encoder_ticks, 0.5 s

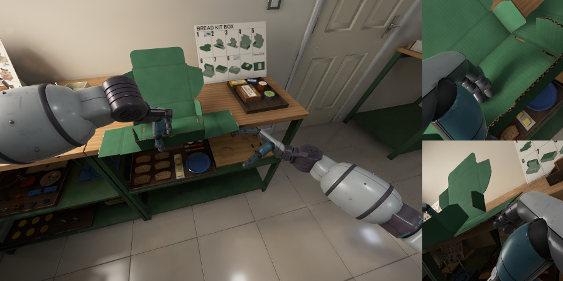R joints 26 54 -12 108 140 -30 -29, 626 -236 813, 7 94 -32, 94 4 33, 119, tips 21 -14 152, 30 129 153, 5 130 154. L joints 111 44 -85 118 53 -75 63, 690 59 877, -8 2 -100, -97 25 8, 74, tips 21 -11 153, 29 -106 155, 6 -105 155. Torso joints 370. Base. Camera 231 -19 1320, 67 -16 -73, -23 -97 0
2348,2659,1908,3275,3639,1709,1720,119,21,-14,152,30,129,153,5,130,154,3307,2550,1076,3393,2656,1196,2765,74,21,-11,153,29,-106,155,6,-105,155,370,0,0,2048

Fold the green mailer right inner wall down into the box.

2408,2715,1892,3303,3603,1702,1718,119,21,-13,152,29,129,153,5,129,154,3307,2544,1071,3380,2674,1188,2755,73,21,-11,154,30,-101,155,6,-108,155,369,0,0,2048
